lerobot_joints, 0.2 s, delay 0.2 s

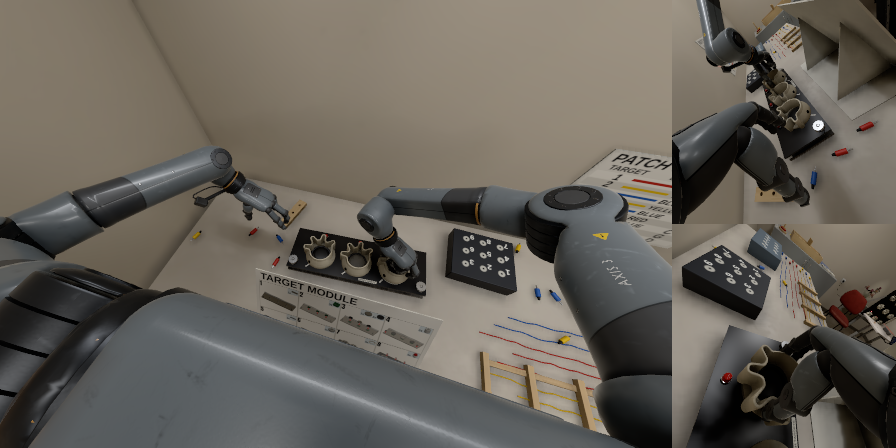R joints 76 22 -106 70 -94 90 -4, 437 -82 98, 1 0 -100, -33 -94 0, 79, tips 17 -3 123, 28 95 127, 6 91 125, -14 43 57. L joints 0 76 -17 110 106 -64 -72, 423 340 178, 0 1 -100, -11 99 1, 96, tips 17 11 122, 29 -104 124, 6 -104 125, -13 -40 67. Torso joints 816. Base. Head 17 57. Camera 117 21 757, 52 16 -84, 29 -96 0
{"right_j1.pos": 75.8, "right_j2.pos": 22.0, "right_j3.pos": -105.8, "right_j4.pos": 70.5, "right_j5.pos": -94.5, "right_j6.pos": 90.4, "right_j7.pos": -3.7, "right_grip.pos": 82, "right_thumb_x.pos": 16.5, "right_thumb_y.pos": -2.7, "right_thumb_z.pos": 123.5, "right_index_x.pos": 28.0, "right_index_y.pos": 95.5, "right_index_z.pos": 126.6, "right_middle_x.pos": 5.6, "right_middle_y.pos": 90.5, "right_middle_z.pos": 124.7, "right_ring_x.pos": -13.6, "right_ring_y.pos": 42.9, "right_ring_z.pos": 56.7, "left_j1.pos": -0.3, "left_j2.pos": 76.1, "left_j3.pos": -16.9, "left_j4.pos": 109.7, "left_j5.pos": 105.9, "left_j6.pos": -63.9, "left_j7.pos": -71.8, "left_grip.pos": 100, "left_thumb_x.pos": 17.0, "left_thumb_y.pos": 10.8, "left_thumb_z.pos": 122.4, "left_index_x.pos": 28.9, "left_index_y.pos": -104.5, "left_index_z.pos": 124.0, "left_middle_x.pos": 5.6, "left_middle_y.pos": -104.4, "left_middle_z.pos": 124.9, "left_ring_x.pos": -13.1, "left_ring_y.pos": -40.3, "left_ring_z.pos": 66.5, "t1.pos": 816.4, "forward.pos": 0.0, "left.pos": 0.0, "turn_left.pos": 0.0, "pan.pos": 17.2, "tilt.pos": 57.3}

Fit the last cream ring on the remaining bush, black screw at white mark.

{"right_j1.pos": 75.5, "right_j2.pos": 21.7, "right_j3.pos": -105.9, "right_j4.pos": 69.9, "right_j5.pos": -94.6, "right_j6.pos": 90.2, "right_j7.pos": -3.8, "right_grip.pos": 67, "right_thumb_x.pos": 17.8, "right_thumb_y.pos": 16.2, "right_thumb_z.pos": 124.5, "right_index_x.pos": 28.0, "right_index_y.pos": 92.4, "right_index_z.pos": 126.6, "right_middle_x.pos": 5.6, "right_middle_y.pos": 80.2, "right_middle_z.pos": 124.3, "right_ring_x.pos": -13.5, "right_ring_y.pos": 43.0, "right_ring_z.pos": 56.7, "left_j1.pos": -0.3, "left_j2.pos": 76.1, "left_j3.pos": -16.8, "left_j4.pos": 109.7, "left_j5.pos": 105.9, "left_j6.pos": -63.9, "left_j7.pos": -71.8, "left_grip.pos": 100, "left_thumb_x.pos": 17.1, "left_thumb_y.pos": 11.1, "left_thumb_z.pos": 123.0, "left_index_x.pos": 29.2, "left_index_y.pos": -104.7, "left_index_z.pos": 124.0, "left_middle_x.pos": 5.6, "left_middle_y.pos": -104.5, "left_middle_z.pos": 124.9, "left_ring_x.pos": -13.2, "left_ring_y.pos": -40.3, "left_ring_z.pos": 66.6, "t1.pos": 816.4, "forward.pos": 0.0, "left.pos": 0.0, "turn_left.pos": 0.0, "pan.pos": 17.1, "tilt.pos": 57.3}
